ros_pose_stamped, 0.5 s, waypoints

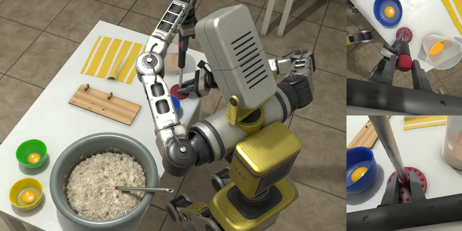R 482 -95 25, 55 67 -50, 77 -64 0, 21. L 484 -93 278, 0 0 -100, 95 -30 0, 30. Base. Camera -449 614 1403, 48 -35 -80, -56 -83 3
right_pose: {position: {x: 0.4818, y: -0.0950, z: 0.0254}, orientation: {x: -0.783, y: -0.370, z: -0.452, w: 0.213}}
right_gripper: {position: 0.0210}
left_pose: {position: {x: 0.4843, y: -0.0926, z: 0.2775}, orientation: {x: -0.806, y: -0.592, z: 0.000, w: 0.001}}
left_gripper: {position: 0.0305}
base: {forward: 0.0000, left: 0.0000, turn_left: 0.000}

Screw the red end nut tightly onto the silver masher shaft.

right_pose: {position: {x: 0.4817, y: -0.0949, z: 0.0255}, orientation: {x: -0.783, y: -0.370, z: -0.453, w: 0.214}}
right_gripper: {position: 0.0000}
left_pose: {position: {x: 0.4851, y: -0.0925, z: 0.2774}, orientation: {x: -0.996, y: -0.084, z: 0.000, w: 0.000}}
left_gripper: {position: 0.0000}
base: {forward: -0.0002, left: -0.0001, turn_left: 0.000}
